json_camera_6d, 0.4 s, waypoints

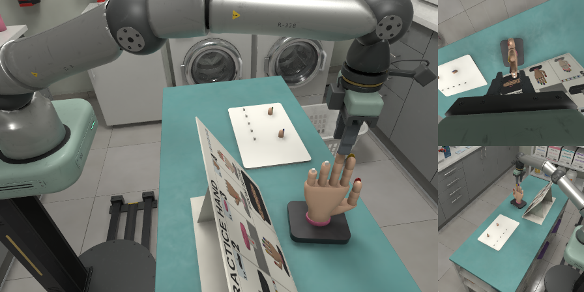R 236 -10 561, 3 76 65, -12 65 -75, 36. Base. Camera 623, -5 -77 -64
{"arm": {"position": [0.236, -0.010, 0.561], "rotation": [0.992, 0.060, -0.111, -0.123, 0.646, -0.754], "gripper": 0.036}, "base": [0.000, 0.000, 0.000]}

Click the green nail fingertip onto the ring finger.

{"arm": {"position": [0.225, -0.066, 0.612], "rotation": [0.946, 0.190, -0.262, -0.323, 0.617, -0.718], "gripper": 0.036}, "base": [0.000, 0.000, 0.000]}
